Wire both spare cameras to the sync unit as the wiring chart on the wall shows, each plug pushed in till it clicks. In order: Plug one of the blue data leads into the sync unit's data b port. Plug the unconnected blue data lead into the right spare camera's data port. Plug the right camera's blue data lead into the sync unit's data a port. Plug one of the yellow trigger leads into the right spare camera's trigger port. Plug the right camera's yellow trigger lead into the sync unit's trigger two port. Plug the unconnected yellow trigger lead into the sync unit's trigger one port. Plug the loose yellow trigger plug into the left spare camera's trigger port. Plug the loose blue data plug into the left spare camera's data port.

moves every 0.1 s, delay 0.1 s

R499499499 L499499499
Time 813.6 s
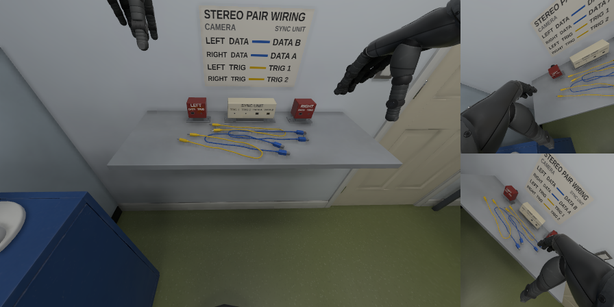C541 R565532324500600500476500597096t515488623i521606624m504606625r487607622l472604602e624516253 L465510335500600500525500403096t515512623i521394624m504394625r487393622l472396602e420511275

B503497496
B512488486
B522477474
B531468463
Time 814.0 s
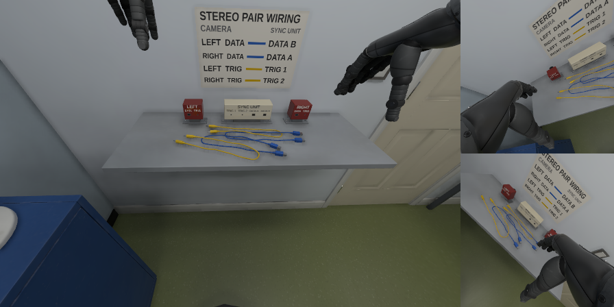C541 R565531324500600501476499597096t515488623i521606624m504606625r487607622l472604602e625516255 L465510335500600501525501403096t515512623i521394624m504394625r487393622l472396602e422511277

B537461456
B540458453
B537461456
B531468463
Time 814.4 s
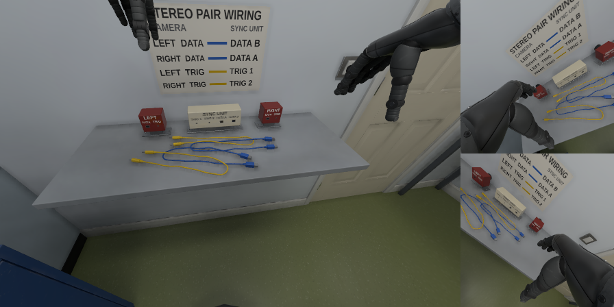C541 R565533324499600500476500597096t515488623i521606624m504606625r487607622l472604602e621516251 L465511335500600500525500403096t515512623i521394624m504394625r487393622l472396602e418511270

B522478474
B511489487
hold
hold
